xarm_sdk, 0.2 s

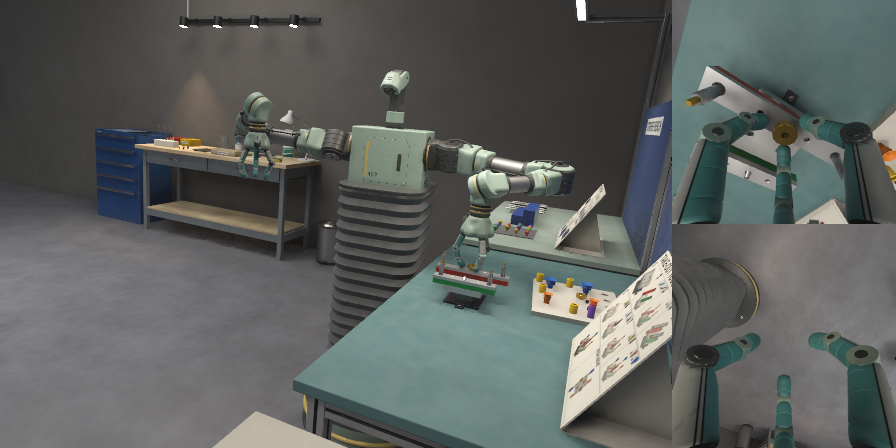R 283 -421 270, 0 0 -100, 1 -100 0, 63, tips 0 -39 147, 34 20 147, -34 20 147. L 351 363 96, 0 0 -100, -85 53 0, 41, tips 0 29 146, 24 -14 147, -25 -15 147. Base. Camera 1818 453 513, -92 -33 -23, -36 93 7
right.set_servo_cartesian([283.4, -420.8, 269.8, -180.0, 0.1, 0.6])
right.set_gripper_position(375)
right.move_thumb(0.0, -38.9, 146.8)
right.move_index(34.5, 20.2, 147.1)
right.move_middle(-33.9, 19.7, 146.9)
left.set_servo_cartesian([351.4, 362.9, 95.9, 179.8, -0.2, -121.8])
left.set_gripper_position(246)
left.move_thumb(0.0, 28.6, 146.4)
left.move_index(24.5, -14.1, 146.7)
left.move_middle(-24.8, -14.7, 146.9)
base.move(0.0, 0.0, 0.0)

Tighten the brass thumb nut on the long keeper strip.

right.set_servo_cartesian([283.3, -420.7, 269.8, -179.9, 0.1, 0.6])
right.set_gripper_position(372)
right.move_thumb(0.0, -39.6, 146.6)
right.move_index(34.2, 20.1, 147.1)
right.move_middle(-33.6, 19.4, 146.8)
left.set_servo_cartesian([351.5, 362.9, 95.9, 179.8, -0.2, -116.6])
left.set_gripper_position(248)
left.move_thumb(0.0, 28.5, 146.3)
left.move_index(24.2, -14.3, 146.3)
left.move_middle(-24.1, -14.1, 146.9)
